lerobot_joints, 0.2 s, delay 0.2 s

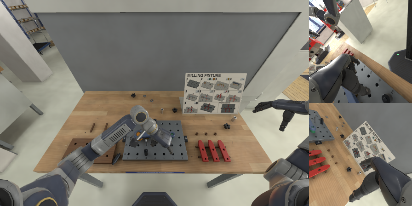R joints 63 57 -10 71 49 -112 -57, 431 -541 1093, 0 0 -100, 90 43 0, 96, tips 15 -12 123, 21 106 124, 4 106 125, -13 107 122, -28 104 102. L joints 22 41 -68 96 71 -87 -54, 345 -40 959, 0 -1 -100, 39 92 -1, 58, tips 15 3 124, 15 -97 125, 6 -44 74, -10 -40 66, -21 -39 60. Torso joints 668. Base. Head 0 46. Camera 115 -3 1531, 70 0 -72, 0 -100 0
{"right_j1.pos": 62.8, "right_j2.pos": 56.7, "right_j3.pos": -9.6, "right_j4.pos": 70.8, "right_j5.pos": 49.2, "right_j6.pos": -111.7, "right_j7.pos": -57.2, "right_grip.pos": 100, "right_thumb_x.pos": 15.0, "right_thumb_y.pos": -12.0, "right_thumb_z.pos": 123.1, "right_index_x.pos": 21.1, "right_index_y.pos": 105.7, "right_index_z.pos": 124.2, "right_middle_x.pos": 4.0, "right_middle_y.pos": 106.2, "right_middle_z.pos": 125.3, "right_ring_x.pos": -12.5, "right_ring_y.pos": 106.7, "right_ring_z.pos": 121.6, "right_little_x.pos": -28.1, "right_little_y.pos": 104.4, "right_little_z.pos": 102.2, "left_j1.pos": 22.1, "left_j2.pos": 41.0, "left_j3.pos": -68.3, "left_j4.pos": 95.5, "left_j5.pos": 71.1, "left_j6.pos": -86.5, "left_j7.pos": -53.8, "left_grip.pos": 60, "left_thumb_x.pos": 14.8, "left_thumb_y.pos": 2.8, "left_thumb_z.pos": 124.1, "left_index_x.pos": 14.9, "left_index_y.pos": -96.8, "left_index_z.pos": 125.4, "left_middle_x.pos": 6.0, "left_middle_y.pos": -43.6, "left_middle_z.pos": 74.4, "left_ring_x.pos": -9.9, "left_ring_y.pos": -40.5, "left_ring_z.pos": 65.9, "left_little_x.pos": -21.4, "left_little_y.pos": -39.2, "left_little_z.pos": 59.7, "t1.pos": 668.1, "forward.pos": 0.0, "left.pos": 0.0, "turn_left.pos": 0.0, "pan.pos": -0.1, "tilt.pos": 45.7}

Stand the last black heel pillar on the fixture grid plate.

{"right_j1.pos": 62.8, "right_j2.pos": 56.8, "right_j3.pos": -9.6, "right_j4.pos": 70.6, "right_j5.pos": 49.2, "right_j6.pos": -111.7, "right_j7.pos": -57.2, "right_grip.pos": 100, "right_thumb_x.pos": 14.9, "right_thumb_y.pos": -11.9, "right_thumb_z.pos": 123.1, "right_index_x.pos": 21.1, "right_index_y.pos": 105.6, "right_index_z.pos": 124.3, "right_middle_x.pos": 3.9, "right_middle_y.pos": 106.2, "right_middle_z.pos": 125.3, "right_ring_x.pos": -12.6, "right_ring_y.pos": 106.7, "right_ring_z.pos": 121.6, "right_little_x.pos": -28.2, "right_little_y.pos": 104.3, "right_little_z.pos": 102.2, "left_j1.pos": 41.9, "left_j2.pos": 29.3, "left_j3.pos": -75.4, "left_j4.pos": 109.6, "left_j5.pos": 60.8, "left_j6.pos": -87.9, "left_j7.pos": -45.0, "left_grip.pos": 55, "left_thumb_x.pos": 14.9, "left_thumb_y.pos": -1.2, "left_thumb_z.pos": 125.0, "left_index_x.pos": 14.8, "left_index_y.pos": -92.7, "left_index_z.pos": 125.9, "left_middle_x.pos": 6.0, "left_middle_y.pos": -43.5, "left_middle_z.pos": 74.3, "left_ring_x.pos": -9.9, "left_ring_y.pos": -40.4, "left_ring_z.pos": 66.0, "left_little_x.pos": -21.2, "left_little_y.pos": -39.3, "left_little_z.pos": 59.8, "t1.pos": 667.5, "forward.pos": 0.0, "left.pos": 0.0, "turn_left.pos": 0.0, "pan.pos": -0.2, "tilt.pos": 45.7}
